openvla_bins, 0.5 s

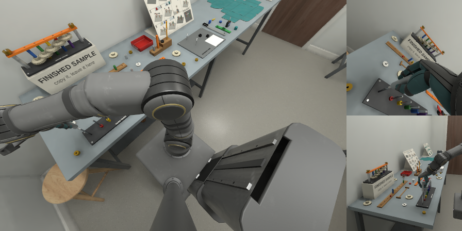R -393 30 433, 0 44 90, -60 -72 35, 11, tips 14 27 104, 20 50 105, 6 51 105. Base. Camera 551, 0 -44 -90

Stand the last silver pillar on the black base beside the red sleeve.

128 131 135 128 130 127 0 128 128 128 128 128 128 128 128 128 128 128 128
